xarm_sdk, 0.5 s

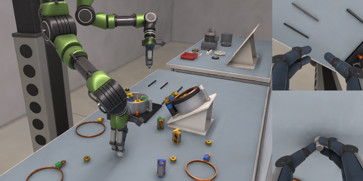R 386 -365 834, 0 0 -100, -7 -100 0, 4, tips 0 -10 145, 12 10 146, -12 11 146. L 362 258 951, 0 0 -100, 22 -98 0, 26, tips 0 22 146, 12 -21 147, -12 -21 147. Base. Camera 623 -1099 1365, -22 90 -38, 97 24 0
right.set_servo_cartesian([385.7, -365.2, 833.9, 179.8, 0.2, -4.0])
right.set_gripper_position(24)
right.move_thumb(0.0, -10.2, 144.7)
right.move_index(11.5, 10.2, 146.5)
right.move_middle(-11.5, 10.7, 146.0)
left.set_servo_cartesian([362.3, 258.0, 951.4, 179.9, 0.1, 12.6])
left.set_gripper_position(174)
left.move_thumb(0.0, 22.1, 145.5)
left.move_index(11.5, -20.8, 146.7)
left.move_middle(-11.5, -20.6, 146.6)
base.move(0.0, 0.0, 0.0)

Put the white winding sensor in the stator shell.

right.set_servo_cartesian([386.5, -363.3, 853.1, 179.8, 0.2, -4.0])
right.set_gripper_position(0)
right.move_thumb(0.0, -2.2, 141.6)
right.move_index(11.5, 1.9, 143.2)
right.move_middle(-11.5, 2.9, 143.1)
left.set_servo_cartesian([362.2, 258.3, 951.4, 179.8, 0.1, 12.6])
left.set_gripper_position(173)
left.move_index(11.5, -20.9, 147.1)
left.move_middle(-11.5, -20.7, 147.2)
base.move(0.1, 0.1, 0.0)
